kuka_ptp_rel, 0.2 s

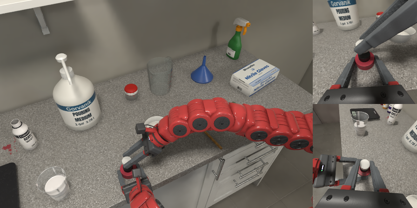R joints -23 32 -17 3 15 -20 164, 564 468 80, 22 69 -69, 95 -31 0, 30. L joints 61 9 5 31 63 -33 155, 560 470 17, 88 -6 -47, -7 -100 0, 56. Torso joints 585. Camera 153 552 746, 64 -31 -71, -45 -89 -2

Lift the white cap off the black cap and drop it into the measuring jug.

R: PTP_REL {A1 -2.78, A2 -0.77, A3 1.86, A4 1.65, A5 -1.23, A6 -1.65, A7 0.08}
R: GRIP(0.6)
L: PTP_REL {A1 -0.13, A2 -0.25, A3 0.07, A4 -0.09, A5 -0.18, A6 0.24, A7 -0.86}
L: GRIP(46.4)
SET_torso({t1 5.9})
